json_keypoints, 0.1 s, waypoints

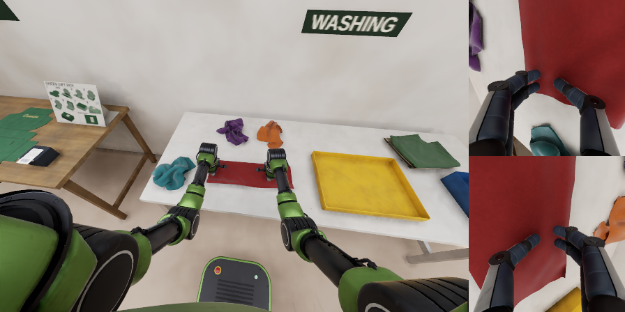R 659 -112 30, 53 7 -85, 84 12 53, 20, tips 0 -19 146, 12 18 147, -12 19 146. L 648 201 30, 53 -3 -85, -85 4 -53, 20, tips 0 19 145, 12 -18 146, -12 -18 147. Base. Head 8 52. Camera 109 11 861, 61 9 -79, 14 -99 0
{"right": {"points": [596.2, -120.9, 131.7, 642.5, -114.8, 19.3, 676.3, -109.9, 40.8], "thumb": [0.0, -19.1, 145.8], "index": [11.5, 18.1, 147.0], "middle": [-11.5, 18.7, 146.5]}, "left": {"points": [585.2, 204.5, 131.8, 631.4, 202.3, 19.3, 665.5, 200.7, 40.5], "thumb": [0.0, 19.2, 145.4], "index": [11.5, -18.2, 146.3], "middle": [-11.5, -18.0, 147.1]}, "base": [0.0, 0.0, 0.000], "head": [0.140, 0.907]}

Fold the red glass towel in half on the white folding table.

{"right": {"points": [596.3, -121.3, 126.7, 642.7, -115.2, 14.3, 676.5, -110.3, 35.8], "thumb": [0.0, -19.3, 145.9], "index": [11.5, 17.9, 147.1], "middle": [-11.5, 18.1, 147.3]}, "left": {"points": [585.2, 204.6, 126.5, 631.3, 202.3, 13.9, 665.7, 200.7, 35.3], "thumb": [0.0, 19.5, 145.4], "index": [11.5, -18.6, 146.1], "middle": [-11.5, -17.9, 147.1]}, "base": [-0.2, -0.3, 0.000], "head": [0.145, 0.906]}
